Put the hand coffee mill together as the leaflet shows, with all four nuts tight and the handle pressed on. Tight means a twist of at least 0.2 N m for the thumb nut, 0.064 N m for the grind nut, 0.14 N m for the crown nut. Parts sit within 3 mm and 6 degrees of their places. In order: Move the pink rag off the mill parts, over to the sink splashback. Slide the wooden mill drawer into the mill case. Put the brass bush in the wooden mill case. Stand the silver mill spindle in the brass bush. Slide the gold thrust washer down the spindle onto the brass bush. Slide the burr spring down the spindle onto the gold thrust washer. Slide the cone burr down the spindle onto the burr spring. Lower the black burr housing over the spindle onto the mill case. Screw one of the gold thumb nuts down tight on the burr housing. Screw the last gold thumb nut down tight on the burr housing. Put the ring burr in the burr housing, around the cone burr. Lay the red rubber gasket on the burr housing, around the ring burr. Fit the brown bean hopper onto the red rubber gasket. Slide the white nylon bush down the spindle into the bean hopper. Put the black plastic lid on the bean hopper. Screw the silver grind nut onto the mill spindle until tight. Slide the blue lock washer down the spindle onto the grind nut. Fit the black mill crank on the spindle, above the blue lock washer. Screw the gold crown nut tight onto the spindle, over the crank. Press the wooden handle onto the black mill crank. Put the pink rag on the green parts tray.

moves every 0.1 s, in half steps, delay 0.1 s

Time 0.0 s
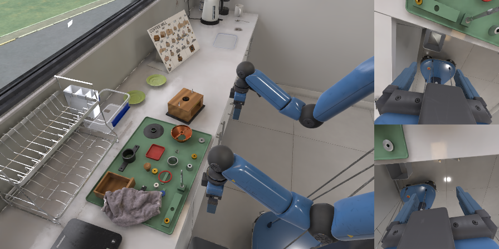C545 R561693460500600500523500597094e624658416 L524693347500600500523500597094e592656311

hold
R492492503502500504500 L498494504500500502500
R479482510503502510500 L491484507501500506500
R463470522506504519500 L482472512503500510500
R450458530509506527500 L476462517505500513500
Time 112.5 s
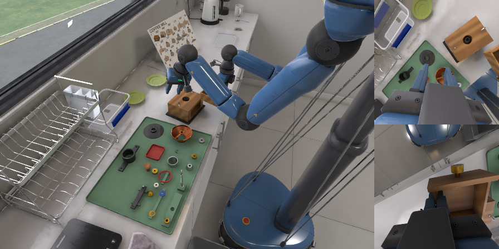C545 R547693492498600499442498418009e624653476 L485663458472592527595522521041e557647402

R485550442498492500500 L542552487503504490500
R482568464498494500500 L541554493503504488500
R481576490 L541558497501504488500
R481574508 L542560501502506486500
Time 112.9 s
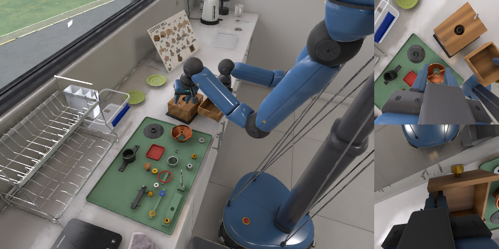C545 R543708481499600498447498415009e624653474 L496677455482594529597513518041e567652395

R480548516500500502500 L542558501504506484500
R476518515 L540556499504506484500
R478502511 L532546498504506486500
R485498508 L522534499501504490500
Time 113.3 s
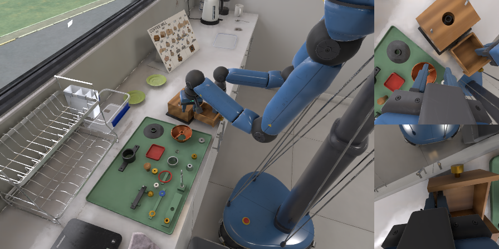C545 R539714483499600498447497415009e620652474 L504688456493595532599503515041e570653392

R493498505 L512518499
hold
hold
hold
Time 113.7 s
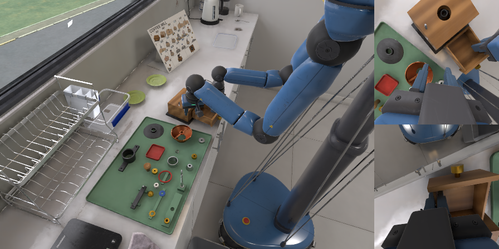C545 R538714484499600498447497415009e618651475 L506691456496595532599500513041e572653391

hold
hold
R496498502
R492498503
R489498507
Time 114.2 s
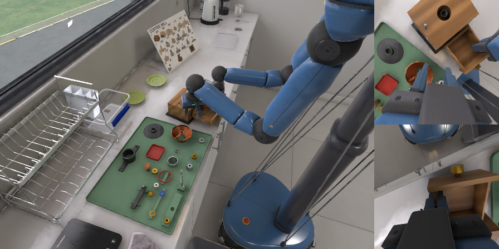C545 R538714484499600498447498415009e618651475 L506691456496595532599500513041e572653391

R487498508
R485500508502500502500
R483502508
R481500510
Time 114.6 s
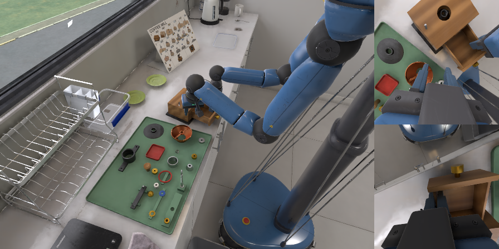C545 R535715486498600498447498415009e615650476 L506691456496595532599500513041e572653391

R480498514
R478498513
R476498515
R476498515
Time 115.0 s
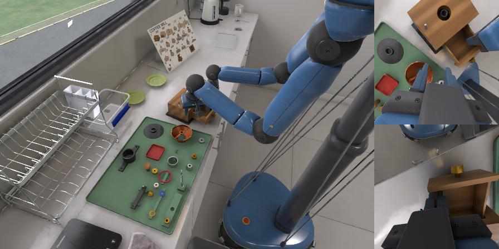C545 R530715488498600499447498415009e610648477 L506691456496595532599500513041e572653391

R478498513
R480498512
R482500512
R487500508
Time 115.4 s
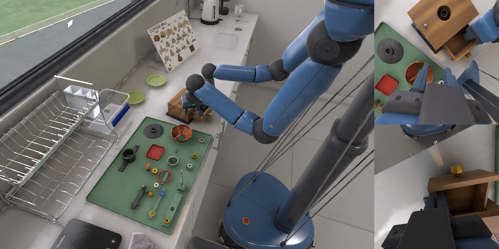C545 R525715492498600499447498415009e605646479 L506691456496595532599500513041e572653391

R491500505
R494502503
hold
hold
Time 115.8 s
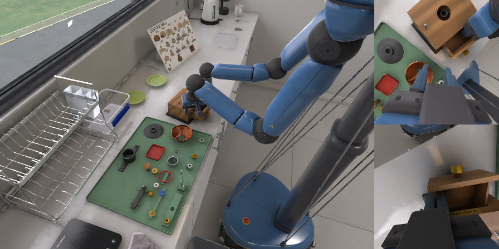C545 R523715493498600499447498415009e602644479 L506691456496595532599500513041e572653391

R500502500500500500515 L488498486498494500500
L474496469496488500500
L460494451492482501500
L449494437490478501500
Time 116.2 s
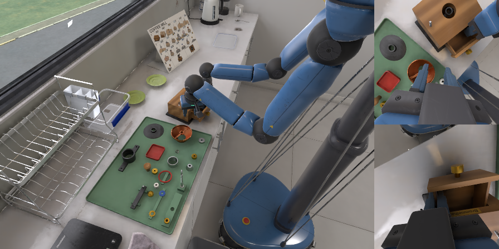C545 R523715493498600499447498415009e602644479 L503691452494595530598500518041e571653391

L444492429490474501500
R500498500 L442490429488474501500
R500488500 L446490431488474501500
R500478500 L450490431488474499500
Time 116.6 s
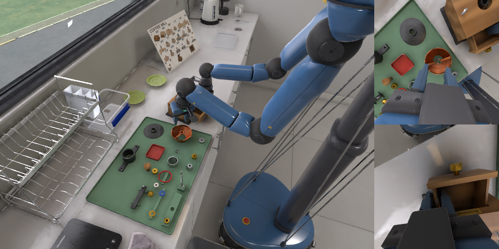C545 R523715493498600499447498415024e602644479 L490689436489597520593503537041e565652390

R502466502 L452490428488474499500
R502458500500500500497 L455490424490476501500
R509460489 L457492422492476501500
R517466474500500498489 L461494423492476499500
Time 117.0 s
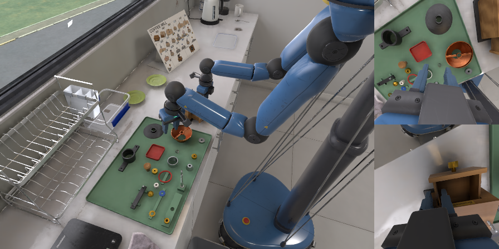C545 R523708493498600499447498415024e603645479 L481687422487598511585505552041e561651390

R526480455 L465494419494478497500
R532492439500500498495 L472498418494478497500
R538498432 L476502416496480498500
R536500434502500498494 L480504417498480496500
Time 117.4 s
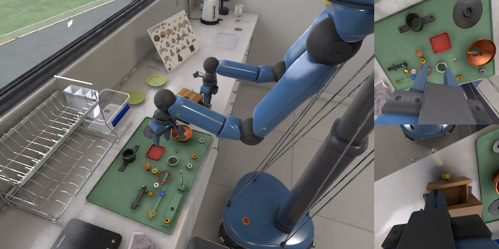C545 R528703484498600499447498415006e609648476 L473686404487599505575506566041e556650387

R531512443 L484504417498480496500
R521528456500500498500 L486504416498482496500
R511542477 L482502415498482498500
R501548494 L480504415498480498500
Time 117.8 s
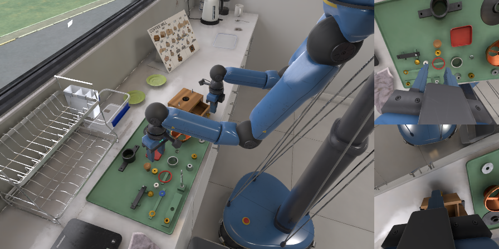C545 R535706472499600501447500415000e615650472 L469687385490599503565504576041e552649382

R489538507 L482504413498480496500
R480520514 L486504414498482496503
R476506515 L492508414498482496500
R476502515 L498512417498482496500
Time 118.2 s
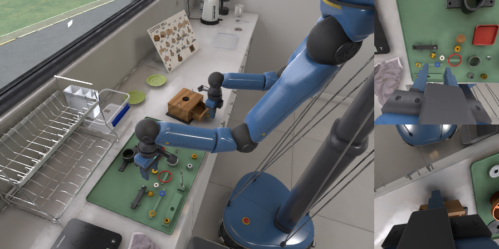C545 R533714472500600500447500415000e613649472 L465688366493600501553503585041e547646376

R478500515 L511520423498482496500
R480500516 L527528427500484496497
R478498515 L544536435500488496500
R480498514 L555540444500492496496
